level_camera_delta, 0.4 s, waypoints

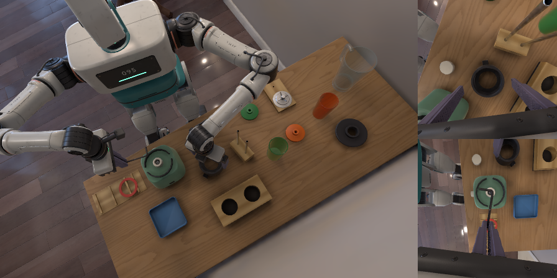R -393 820 190, 0 100 -1, 31 -1 -95, 4. L -106 966 234, 0 100 0, 90 0 -44, 125. Base. Camera 1067, -11 95 31, 99 11 0

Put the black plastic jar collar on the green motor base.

R500500500500500500496 L500570498500502500500 B500500500
